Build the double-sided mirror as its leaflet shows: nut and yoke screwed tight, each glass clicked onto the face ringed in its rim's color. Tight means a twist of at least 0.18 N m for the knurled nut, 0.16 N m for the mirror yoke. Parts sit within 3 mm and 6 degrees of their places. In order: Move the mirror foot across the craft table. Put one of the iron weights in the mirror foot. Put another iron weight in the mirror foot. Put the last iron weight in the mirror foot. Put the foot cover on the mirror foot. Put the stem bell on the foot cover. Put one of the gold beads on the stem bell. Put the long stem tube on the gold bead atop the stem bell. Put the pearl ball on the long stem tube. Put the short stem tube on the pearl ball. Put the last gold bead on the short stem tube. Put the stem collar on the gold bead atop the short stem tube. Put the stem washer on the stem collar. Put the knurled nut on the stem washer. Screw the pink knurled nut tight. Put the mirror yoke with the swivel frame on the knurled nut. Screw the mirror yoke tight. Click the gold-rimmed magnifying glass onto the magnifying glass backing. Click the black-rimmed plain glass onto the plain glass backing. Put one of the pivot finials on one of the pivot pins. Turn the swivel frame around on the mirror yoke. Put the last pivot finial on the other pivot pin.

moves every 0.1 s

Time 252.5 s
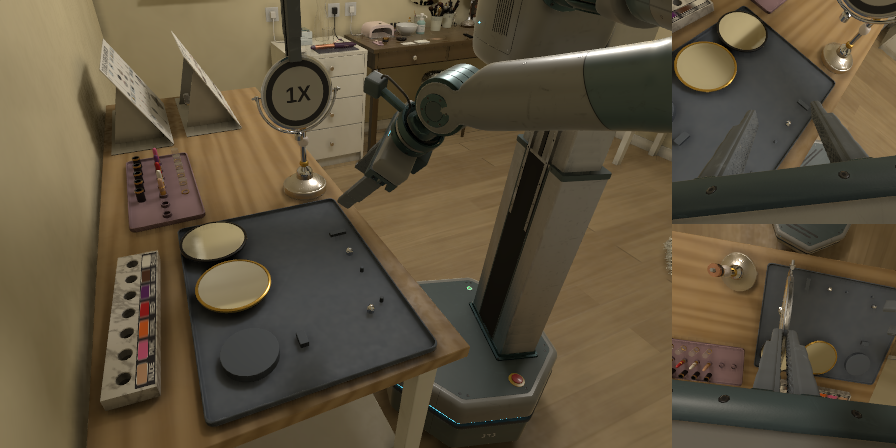C535 R481552466501600500543500410007e485498550 L508593415460573555537458583070e596515326

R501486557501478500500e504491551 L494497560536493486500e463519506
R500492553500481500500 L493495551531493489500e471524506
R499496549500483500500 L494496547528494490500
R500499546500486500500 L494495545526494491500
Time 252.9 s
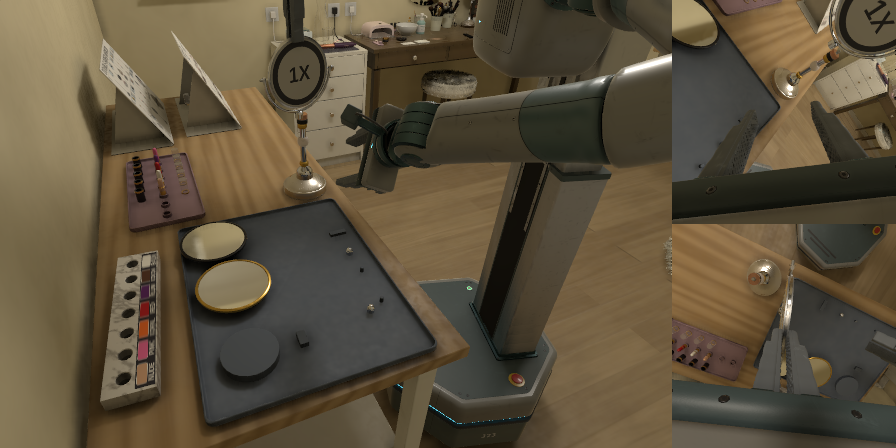C535 R480549485501600501563500423007e487496568 L506592434465552578522424561070e585522328

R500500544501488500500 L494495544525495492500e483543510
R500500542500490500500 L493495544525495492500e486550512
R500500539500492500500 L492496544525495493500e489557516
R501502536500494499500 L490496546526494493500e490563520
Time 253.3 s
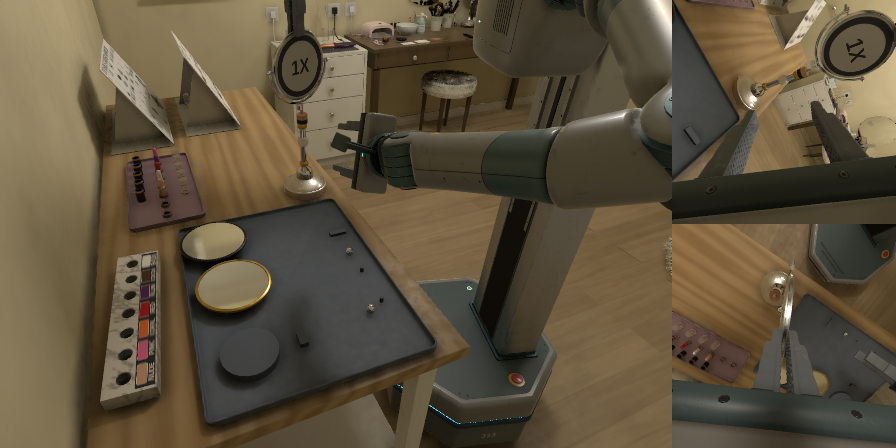C535 R480549499500600501573500432007e489498581 L503591449465531588511408537070e580537331

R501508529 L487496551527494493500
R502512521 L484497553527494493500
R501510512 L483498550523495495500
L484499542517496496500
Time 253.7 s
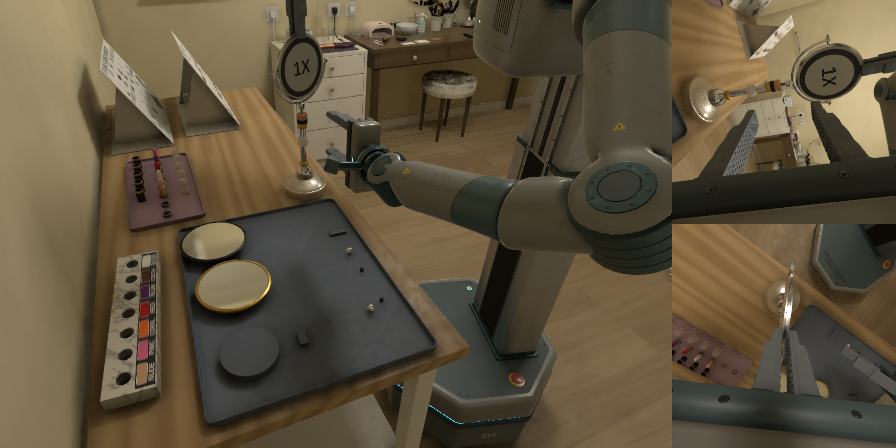C535 R480552507501600501575500434007e491500589 L498591466461507592502400508070e577562342

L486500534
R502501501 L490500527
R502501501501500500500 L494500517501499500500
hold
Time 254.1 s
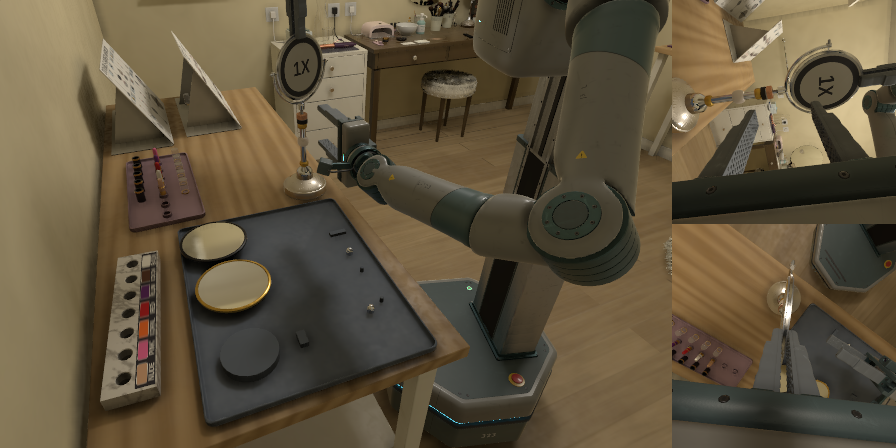C535 R480552507501600501575500434007e491501589 L494591476459500591500400500070e573572350

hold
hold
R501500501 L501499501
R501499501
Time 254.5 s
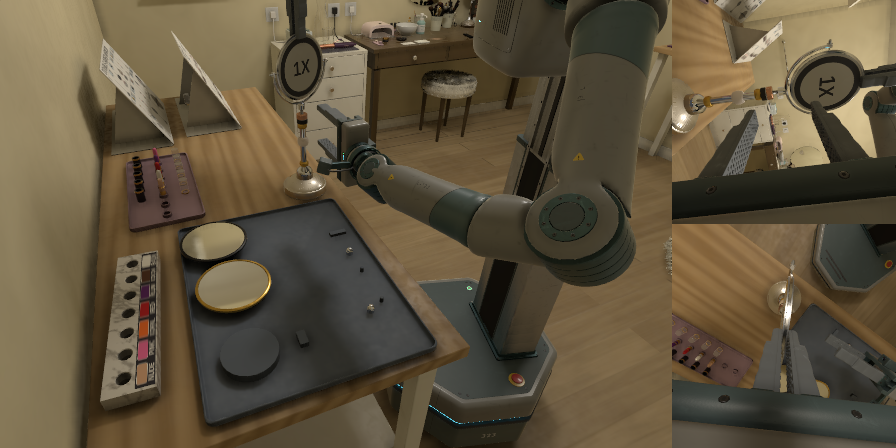C535 R480552507501600501575500434007e491500589 L493591476459500591500400500070e573573350

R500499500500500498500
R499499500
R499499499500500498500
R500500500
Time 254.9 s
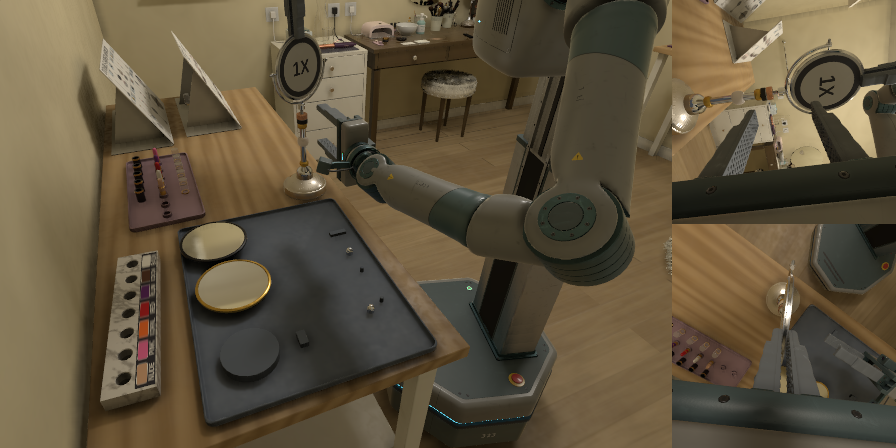C535 R479552507503600501575499434007e491501588 L493591476459500591500400500070e573573350

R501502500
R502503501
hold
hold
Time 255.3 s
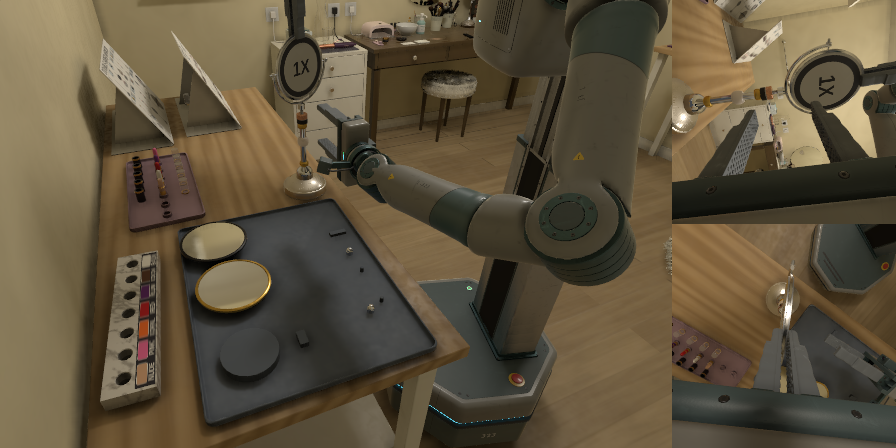C535 R479552507503600501575499434007e491501588 L494591476459500591500400500070e573573350

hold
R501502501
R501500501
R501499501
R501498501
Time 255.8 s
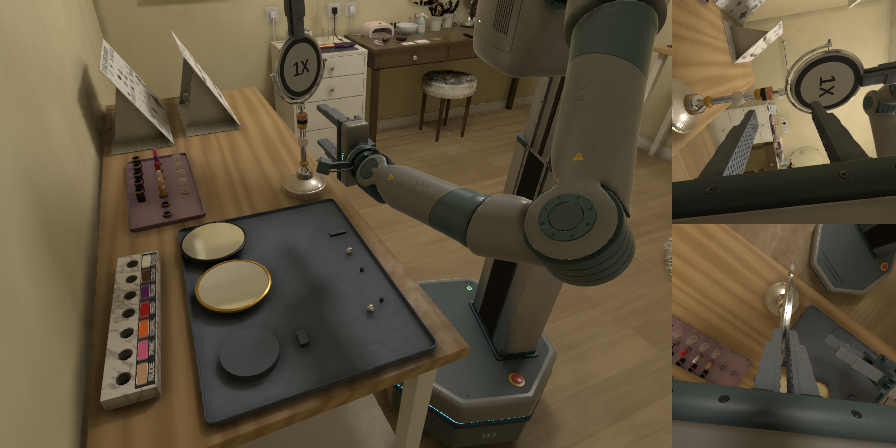C535 R479552507503600501575499434007e491501588 L493591476459500591500400500070e573573350

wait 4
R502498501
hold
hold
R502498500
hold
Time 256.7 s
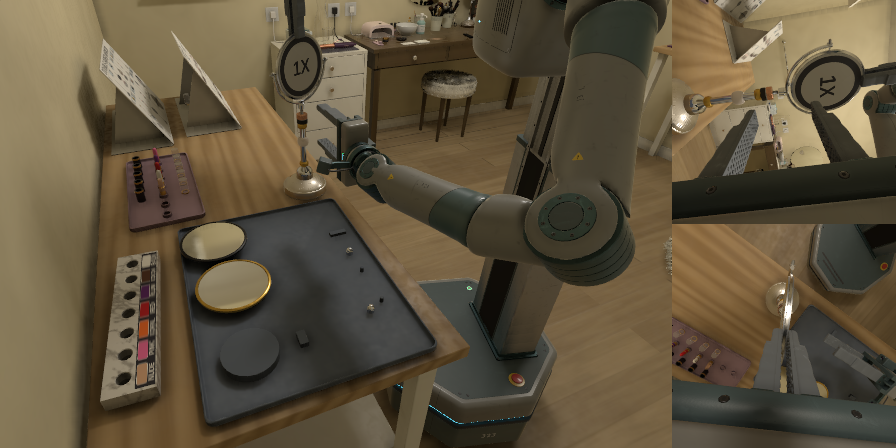C535 R479552507503600501575499434007e491501588 L493591476459500591500400500070e573573350

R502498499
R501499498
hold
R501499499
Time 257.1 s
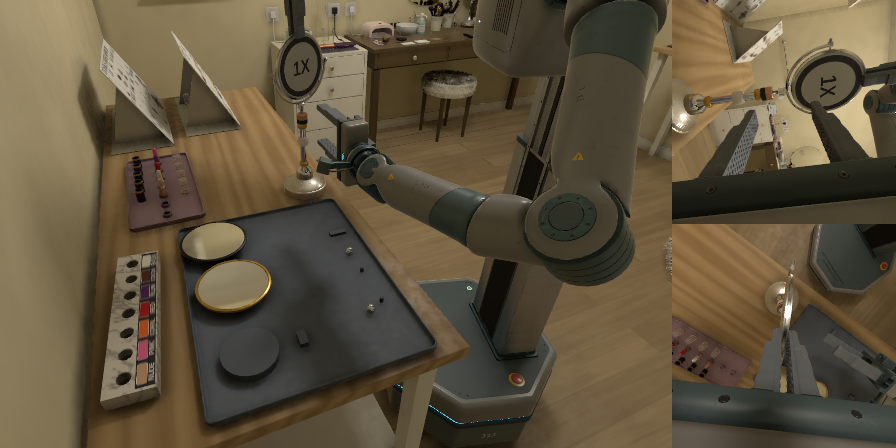C535 R479552506503600501575499434007e491501588 L493591476459500591500400500070e573573350

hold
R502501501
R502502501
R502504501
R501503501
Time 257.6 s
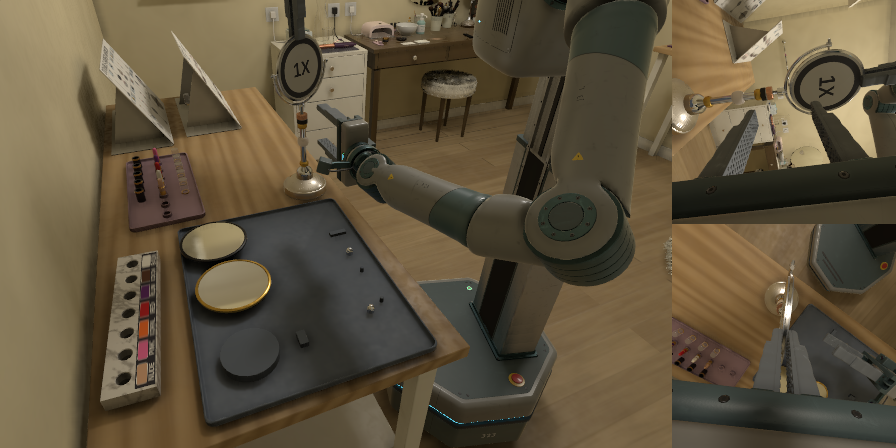C535 R479553506503600501575499434007e491501588 L493591476459500591500400500070e573573350

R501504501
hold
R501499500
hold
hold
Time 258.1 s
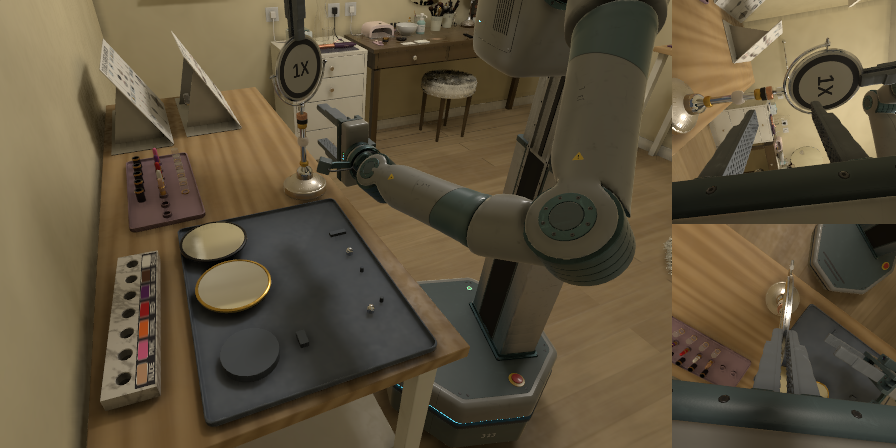C535 R479553506502600501575499434007e491501588 L493591476459500591500400500070e573573350

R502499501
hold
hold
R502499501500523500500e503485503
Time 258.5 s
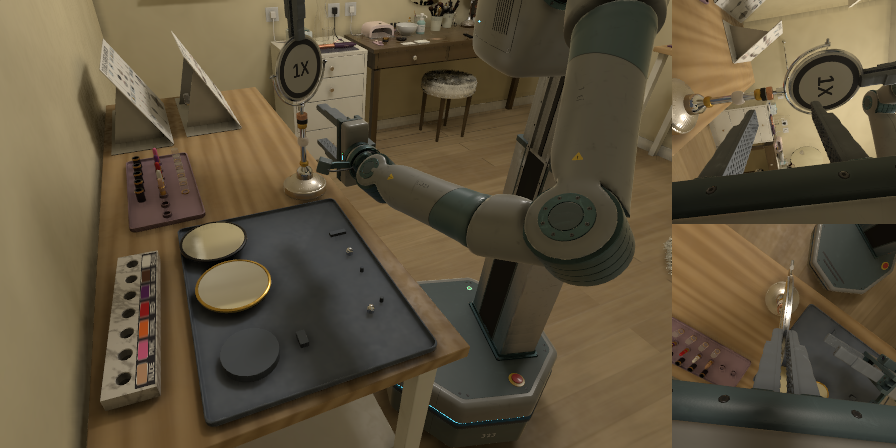C535 R479553506503600501574499433007e491501588 L493591476459500591500400500070e573573350

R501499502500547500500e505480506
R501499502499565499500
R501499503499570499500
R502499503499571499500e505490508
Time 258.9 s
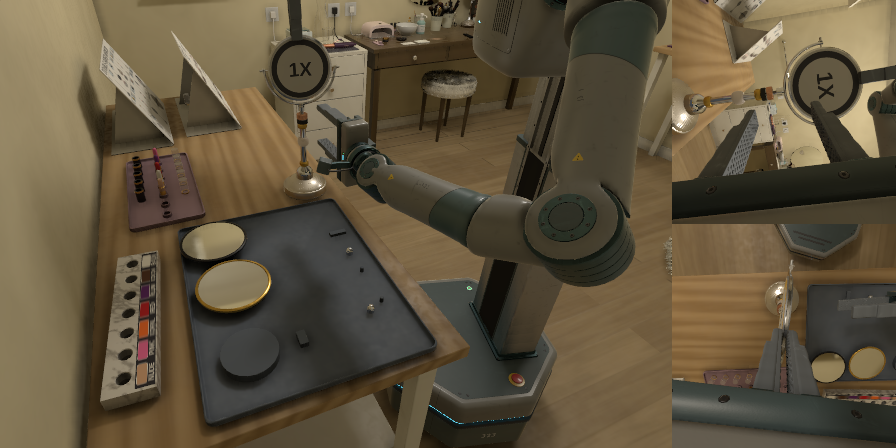C535 R479553507503600499511499401007e493496590 L493591476459500591500400500070e573573350

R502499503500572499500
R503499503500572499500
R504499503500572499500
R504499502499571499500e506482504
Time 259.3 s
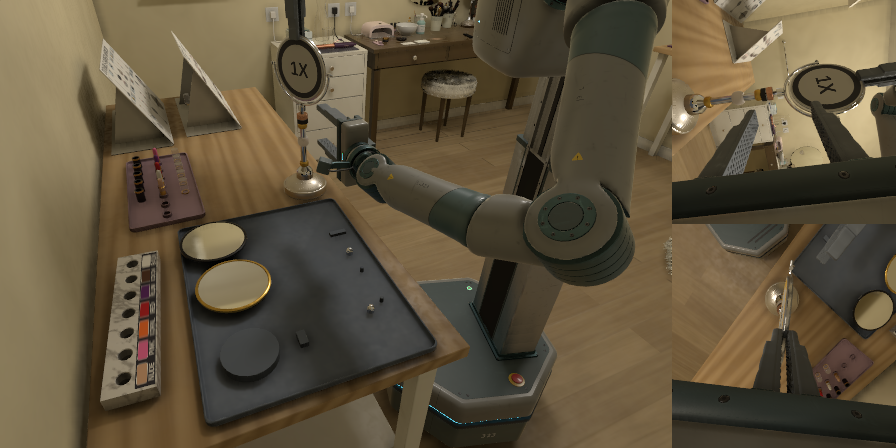C535 R479553508501600497432499427007e494492593 L493591476459500591500400500070e573573350

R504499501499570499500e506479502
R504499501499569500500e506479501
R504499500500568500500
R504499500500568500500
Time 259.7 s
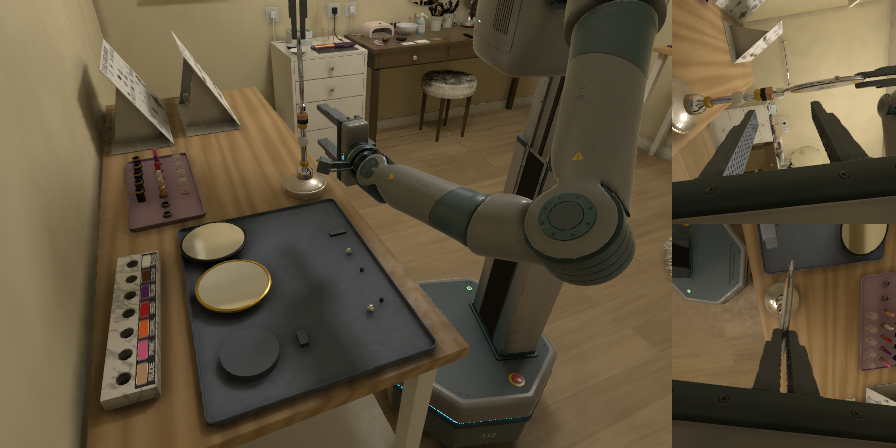C535 R480553508499600497400499500007e496485594 L493591476459500591500400500070e573573350

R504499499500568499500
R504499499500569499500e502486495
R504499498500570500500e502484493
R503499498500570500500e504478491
